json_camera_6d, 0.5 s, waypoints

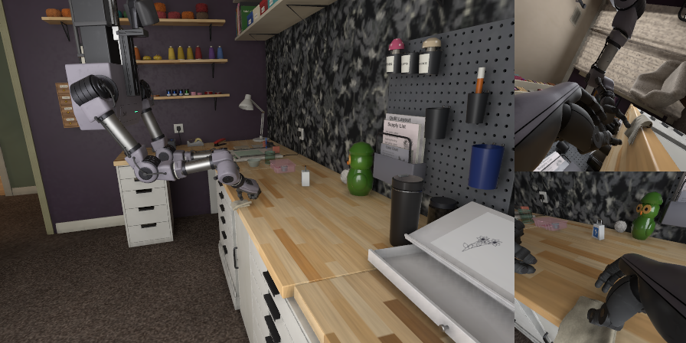R -45 113 1384, -10 71 69, 92 -20 33, 38, tips 15 21 124, 23 73 125, 5 74 125, -11 40 66, -27 38 60. L -109 45 1482, 50 65 -57, 20 56 81, 19, tips 15 -30 124, 22 -63 126, 5 -64 125, -11 -40 66, -27 -38 59. Base. Camera 495, -4 -97 -26
{"right": {"position": [-0.045, 0.113, 1.384], "rotation": [-0.372, -0.672, 0.641, 0.923, -0.197, 0.330], "gripper": 0.038, "thumb": [0.015, 0.021, 0.124], "index": [0.023, 0.073, 0.125], "middle": [0.005, 0.074, 0.125], "ring": [-0.011, 0.040, 0.066], "little": [-0.027, 0.038, 0.060]}, "left": {"position": [-0.109, 0.045, 1.482], "rotation": [-0.842, 0.519, -0.147, 0.201, 0.555, 0.807], "gripper": 0.019, "thumb": [0.015, -0.030, 0.124], "index": [0.022, -0.063, 0.126], "middle": [0.005, -0.064, 0.125], "ring": [-0.011, -0.040, 0.066], "little": [-0.027, -0.038, 0.059]}, "base": [0.000, 0.000, 0.000]}

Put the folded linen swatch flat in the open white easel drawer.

{"right": {"position": [-0.048, 0.097, 1.379], "rotation": [-0.388, -0.667, 0.636, 0.919, -0.228, 0.321], "gripper": 0.038, "thumb": [0.015, 0.021, 0.124], "index": [0.023, 0.074, 0.125], "middle": [0.005, 0.074, 0.125], "ring": [-0.011, 0.040, 0.065], "little": [-0.027, 0.038, 0.059]}, "left": {"position": [-0.109, 0.045, 1.482], "rotation": [-0.842, 0.519, -0.147, 0.201, 0.555, 0.807], "gripper": 0.019, "thumb": [0.015, -0.031, 0.124], "index": [0.022, -0.063, 0.126], "middle": [0.005, -0.064, 0.125], "ring": [-0.012, -0.040, 0.065], "little": [-0.027, -0.038, 0.059]}, "base": [0.000, 0.000, 0.000]}
